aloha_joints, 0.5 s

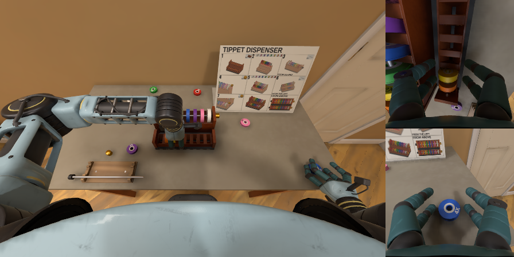R joints 74 133 -139 123 -102 -34 -103, 261 -504 34, 91 -17 -38, -18 -98 0, 58, tips 19 -37 131, 19 37 131, -19 37 131, -19 -37 131. L joints 77 34 -89 125 67 -92 93, 373 62 74, 19 2 -98, -98 -4 -19, 51, tips 19 34 131, 19 -33 131, -19 -34 131, -19 34 131. Torso joints 709. Base. Head 0 58. Camera 120 -1 545, 53 0 -85, 0 -100 0
[1.342, 0.587, -1.558, 2.176, 1.161, -1.603, 1.621, 0.46, 0.019, 0.034, 0.131, 0.019, -0.033, 0.131, -0.019, -0.034, 0.131, -0.019, 0.034, 0.131, 1.285, 2.322, -2.420, 2.152, -1.774, -0.601, -1.800, 0.52, 0.019, -0.037, 0.131, 0.019, 0.037, 0.131, -0.019, 0.037, 0.131, -0.019, -0.037, 0.131, 0.709, 0.000, 0.000, 0.000, 0.001, 1.014]

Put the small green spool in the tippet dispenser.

[1.470, 0.712, -1.380, 2.215, 1.286, -1.640, 1.645, 0.46, 0.019, 0.034, 0.131, 0.019, -0.034, 0.131, -0.019, -0.033, 0.131, -0.019, 0.034, 0.130, 1.282, 2.324, -2.416, 2.156, -1.773, -0.599, -1.800, 0.52, 0.019, -0.037, 0.131, 0.019, 0.038, 0.131, -0.019, 0.037, 0.131, -0.019, -0.037, 0.131, 0.708, 0.000, 0.000, 0.000, 0.001, 1.014]
